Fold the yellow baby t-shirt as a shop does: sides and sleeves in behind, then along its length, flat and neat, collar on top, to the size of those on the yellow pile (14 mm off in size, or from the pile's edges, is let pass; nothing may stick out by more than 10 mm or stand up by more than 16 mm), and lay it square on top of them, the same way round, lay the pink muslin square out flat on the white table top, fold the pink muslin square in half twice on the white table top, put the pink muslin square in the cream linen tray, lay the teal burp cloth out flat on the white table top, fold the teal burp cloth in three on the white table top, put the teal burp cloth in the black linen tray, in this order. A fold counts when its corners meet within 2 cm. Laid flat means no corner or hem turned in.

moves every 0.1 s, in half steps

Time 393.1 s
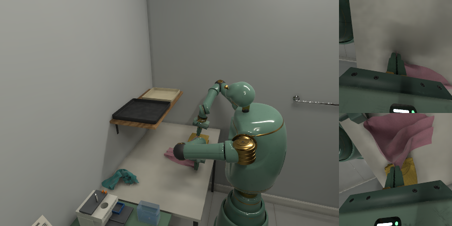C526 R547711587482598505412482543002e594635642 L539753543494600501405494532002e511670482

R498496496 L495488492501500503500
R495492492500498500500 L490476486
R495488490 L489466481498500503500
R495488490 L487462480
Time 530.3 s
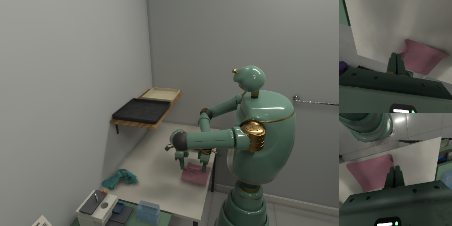C526 R546725503493598483470482406003e560667583 L514725511507597479533518593002e510639459

R492498471498498499500 L491500470500498500500e496490476 B500486498
R495498475 L493498474 B500488498
R496498476 L495498478 B500489498
R495500478 L494498480 B500490499
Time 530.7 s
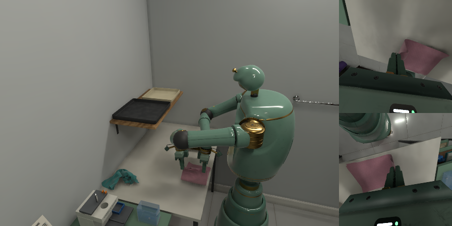C526 R546725503494598483470482406003e561667584 L514725512507598479533518593002e511638460

R496500483 L495500482 B500492499
R499498487 L495500485 B500493499
R499498490 L498500489 B500495499
R499500494 B501497500
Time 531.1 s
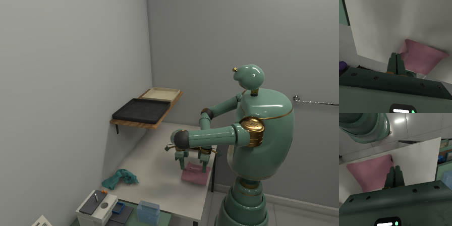C526 R546725504494598483470482406003e561667584 L514725512507597479533518593002e512638460

hold
L498500499
hold
R503498499
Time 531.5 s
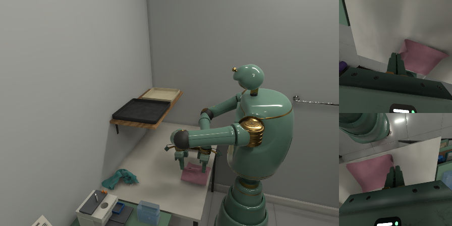C526 R546725504494598483470482406003e561667584 L514725512507597479533518593002e512638460

hold
hold
R503502507497500501500 L503502507499500502500
R507506512 L506504516496500502500
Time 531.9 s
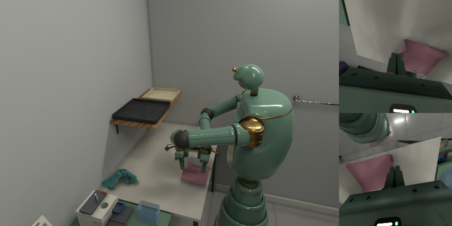C526 R546726504494598482470481407003e561668585 L514726512506597478533518593002e512638461

R508508517494500501500 L508506522495500504500
R509508520493500503500 L508506524494500506500
R509508523493500503500 L510508525494502506500
R509510523494500501500 L510510525494502506500
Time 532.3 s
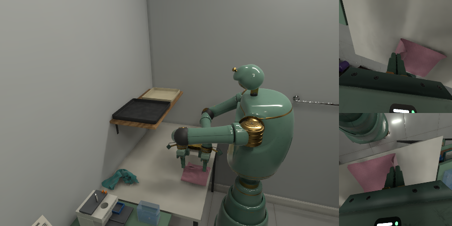C526 R548728509492597478470476408003e564670591 L516727518503596474533524591002e512639468

R509512523494500501500 L508512524493500503500
R508514524493500503500 L507514526493500503500
R510518525493500503500 L509516527493500503500
R510520525492500502500 L510518525493500503500
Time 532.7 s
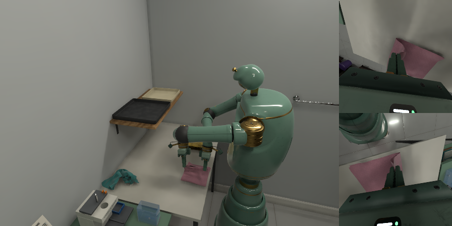C526 R549731514491596473470472409003e568673598 L518731523502595469532529590002e514641477

R510520525492500502500 L510520525493500503500
R510520525493500503500 L509522527495502504500
R510520525493500503500 L509522530495502504500
R510520525494500501500 L510520528493500503500
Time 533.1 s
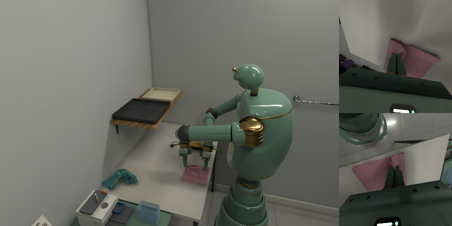C526 R551736519489594468471466410003e574677605 L520736529500594465532534589002e517646486

R510520525494500501500 L509518527493500503500
R510520525493500503500 L509518527495502504500
R510520525493500503500 L509516527495502504500
R510520525494500501500 L510516528495500504500
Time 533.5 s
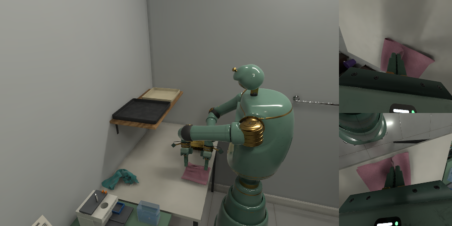C526 R553740525487593464472462412003e581679612 L522740535498592460532538587002e522650495

R508520524494500501500 L509516527493500503500
R509518523494500501500 L510516525
R509516523493500503500 L510514525496500502500
R509514523 L508512524496500502500
